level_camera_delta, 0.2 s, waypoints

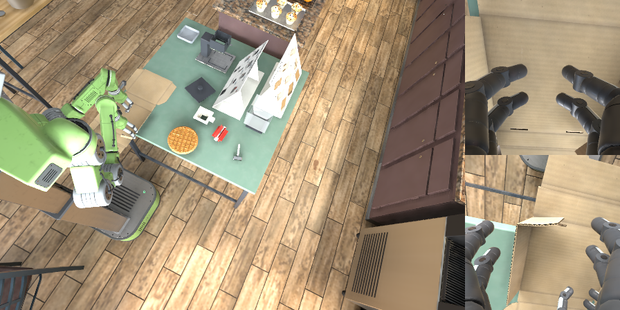R -461 1209 599, 0 100 0, -98 0 19, 109, tips 18 -62 148, 18 63 149, -18 62 148, -18 -62 148. L -500 1248 778, 0 100 0, 93 0 -37, 37, tips 18 29 145, 18 -25 145, -18 -25 145, -18 25 145. Base. Camera 2064, 10 92 37, 99 -11 0

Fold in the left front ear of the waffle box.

R502500513499487499494t500505498i500494498m500494498r500506498 L489483502499492501505t500499501i500497501m500497501r500503501 B500500500
